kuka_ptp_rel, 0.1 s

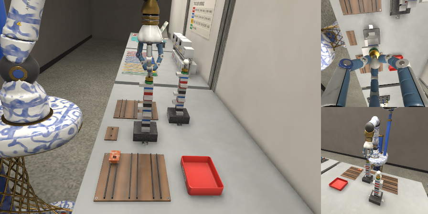R joints -22 10 -13 96 -1 71 44, 485 68 301, 6 -4 -100, 82 -57 7, 19, tips 0 -16 146, 16 9 146, -16 10 146. Torso joints 581. Base. Camera 441 -706 513, 12 89 -43, 99 -8 10

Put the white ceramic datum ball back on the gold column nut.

GRIP(19.7)
SET_index({index_x 2.1, index_y 0.1, index_z 0.0})
SET_middle({middle_x -2.2, middle_y 0.0, middle_z 0.0})
